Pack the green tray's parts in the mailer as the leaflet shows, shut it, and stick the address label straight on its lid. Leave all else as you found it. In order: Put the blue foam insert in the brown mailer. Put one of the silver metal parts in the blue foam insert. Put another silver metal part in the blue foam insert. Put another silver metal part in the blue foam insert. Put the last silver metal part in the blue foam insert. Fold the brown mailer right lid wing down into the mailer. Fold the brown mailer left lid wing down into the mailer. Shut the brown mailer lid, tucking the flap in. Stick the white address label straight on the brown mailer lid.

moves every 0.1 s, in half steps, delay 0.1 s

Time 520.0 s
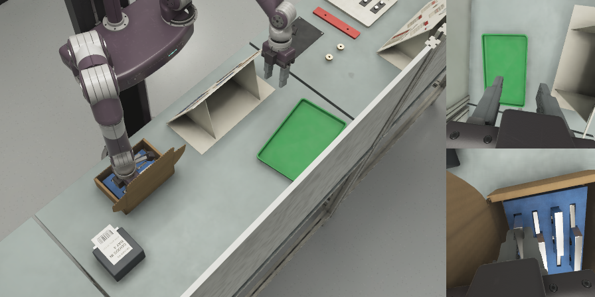C561 R438877421500600499428501569011e432751437 L555810486502596473430521569050e505725541

R502506500502502502500
R502510500
R500514500502500502500
R500518502
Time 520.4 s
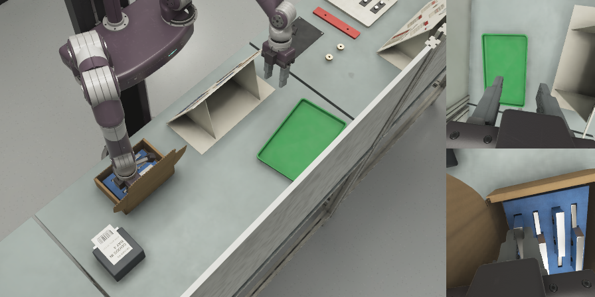C561 R438878421499600501428499570011e432753436 L555810486502596473430521569050e505725541

R500520502
R500522502
R500520502
R498512502
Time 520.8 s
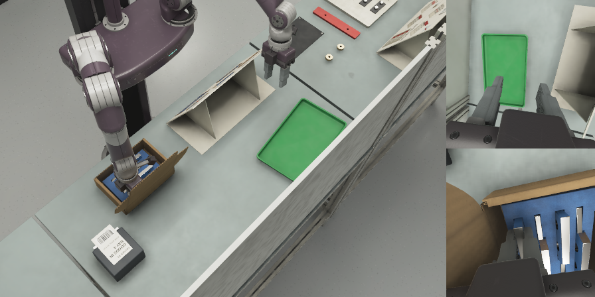C561 R439883421499600501428499570011e433757434 L555810486502596473430521569050e505725541

R498504502502502502500
R498500502502502502500
hold
hold
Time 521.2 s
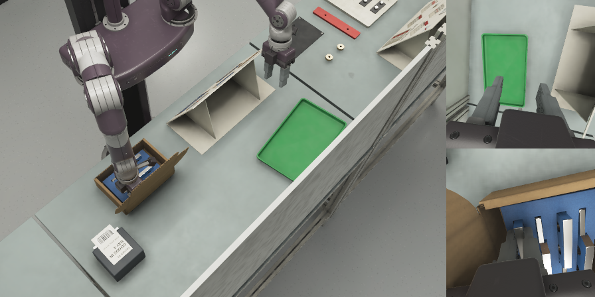C561 R439885421499600501428499570011e434759434 L555810486502596473430521569050e505725541

R498500502502500500510
hold
hold
hold
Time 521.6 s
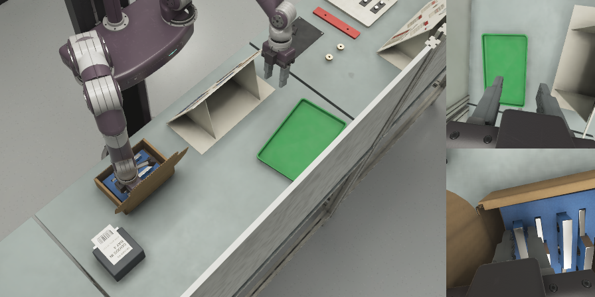C561 R438885421500600501428499570021e433759433 L555810486502596473430521569050e505725541

R500498500
R500490502
R498478504
R490462510
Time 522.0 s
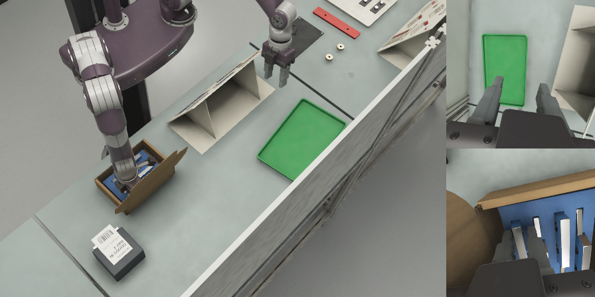C561 R438883421499600501428499570021e433758434 L555810486502596473430521569050e505725541

R482448518
R468440532
R458438542500498502500
R462434542500490502500
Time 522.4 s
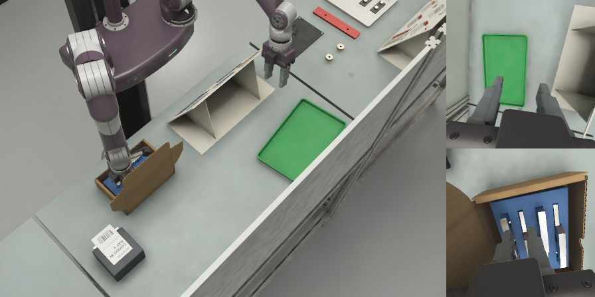C561 R433872426499600501428499570021e429748438 L555810486502596473430521569050e505725541

R474432534502482500500
R484432524502474500500
R492440518502468500500
R496462510502454500500
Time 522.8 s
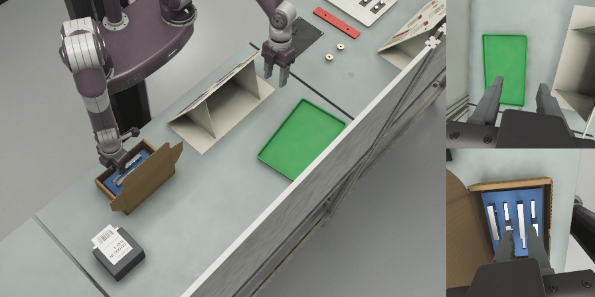C561 R428858432499600501418499558021e423735448 L555810486502596473430521569050e505725541

R498486506502440500500
R498498502502420500500
R498500502500402500500
R498498502500394500500
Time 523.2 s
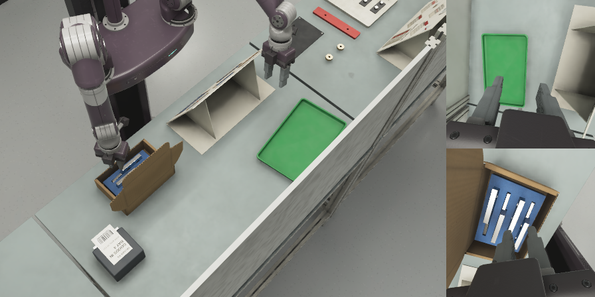C561 R428855433499600502400499509021e422731452 L555810486502596473430521569050e505726541

R500498502502394498500
R500498502502394498500
R498498502500394500500
R498498502500394500500
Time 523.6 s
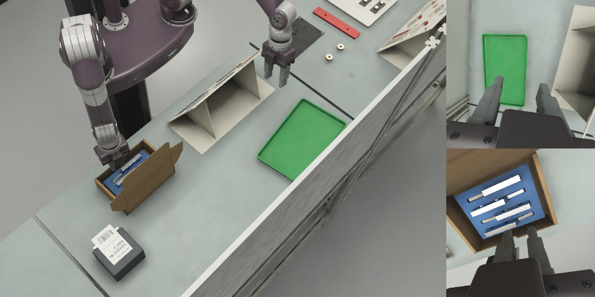C561 R428855433499600502424501435021e422731452 L555810486502596473430521569050e505725541

R500498502500402498500
R500498502500440498500
R498498502500478500500
hold
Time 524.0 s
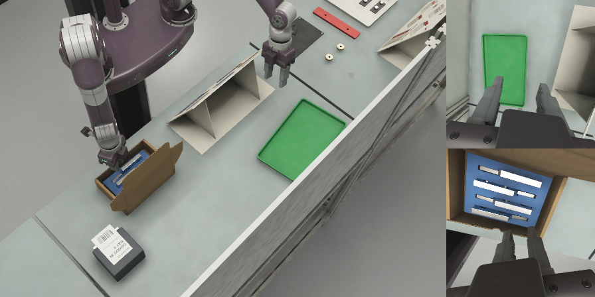C561 R428855433499600502472501404021e422731452 L555810486502596473430521569050e505725541

hold
hold
B497495500
B492487501
B485477501
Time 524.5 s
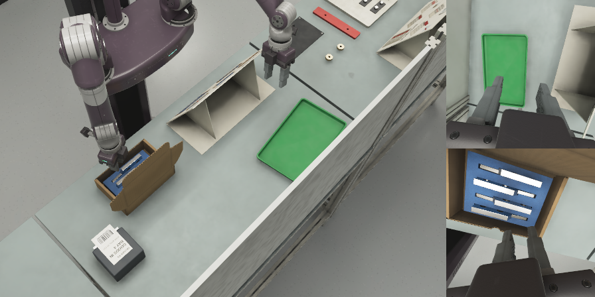C561 R428855433499600502472501404021e421731452 L555811486502596473430521569050e504725541

R490500500 B480469501
B475461502
B471455502
B467450502
